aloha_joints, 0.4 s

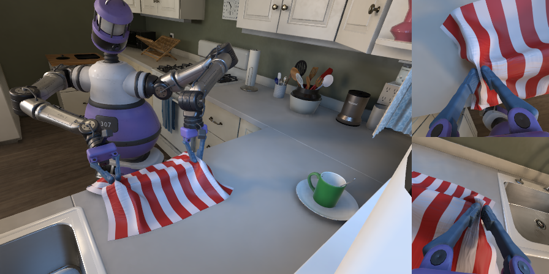R joints 89 -10 -99 68 26 -33 -105, 592 264 1001, 66 68 -34, 72 -70 0, 3. L joints -8 123 -1 111 106 -65 66, 424 490 999, 16 15 -97, 69 -73 0, 4. Torso joints 188. Camera 1100 587 1471, -87 -9 -49, -14 99 7
[-0.138, 2.145, -0.013, 1.937, 1.849, -1.132, 1.156, 0.04, 1.555, -0.175, -1.725, 1.195, 0.446, -0.582, -1.834, 0.03, 0.188]

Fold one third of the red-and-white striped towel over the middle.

[-0.133, 2.144, -0.016, 1.936, 1.847, -1.133, 1.158, 0.06, 1.557, -0.174, -1.725, 1.192, 0.445, -0.583, -1.835, 0.00, 0.188]
